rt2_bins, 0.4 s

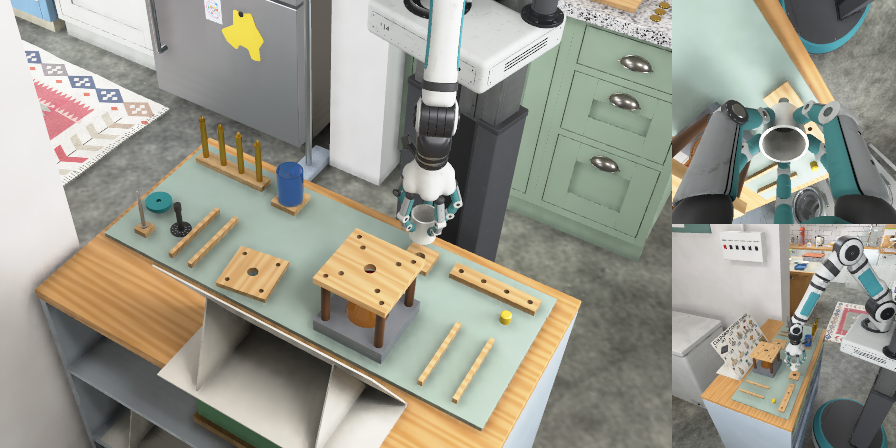R 388 285 138, -1 0 -100, -24 97 0, 48, tips 0 -31 146, 30 -10 146, 19 26 146, -20 27 147, -31 -10 146. Base. Camera 1360 1018 1333, -50 -50 -71, -72 69 2

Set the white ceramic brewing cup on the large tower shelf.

0 129 128 170 128 128 128 201 128 128 128 128 128 128 128 128 128 128 128 128 128 128 128 128 128 128
